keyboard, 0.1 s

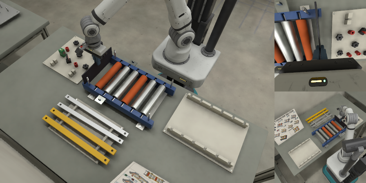R -187 787 689, 0 100 0, -84 0 54, 4. Base. Camera 1722, 2 84 55, 100 -2 0

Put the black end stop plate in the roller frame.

> f3 x3
